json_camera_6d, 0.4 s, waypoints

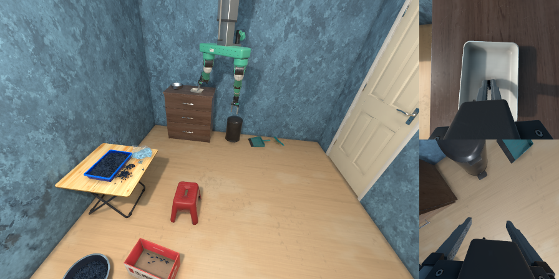R 324 -360 2305, -5 83 55, 74 40 -54, 80. L -168 -699 2483, -39 76 53, 9 -54 84, 7. Base. Camera 1587, 5 -83 -55
{"right": {"position": [0.324, -0.360, 2.305], "rotation": [0.674, -0.378, 0.635, 0.737, 0.401, -0.543], "gripper": 0.080}, "left": {"position": [-0.168, -0.699, 2.483], "rotation": [-0.918, -0.369, -0.143, 0.087, -0.541, 0.837], "gripper": 0.007}, "base": [0.000, 0.000, 0.000]}

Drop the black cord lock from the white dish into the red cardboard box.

{"right": {"position": [0.324, -0.359, 2.305], "rotation": [0.674, -0.378, 0.635, 0.737, 0.401, -0.544], "gripper": 0.080}, "left": {"position": [-0.168, -0.707, 2.478], "rotation": [-0.920, -0.366, -0.142, 0.088, -0.543, 0.835], "gripper": 0.004}, "base": [0.000, 0.000, 0.000]}
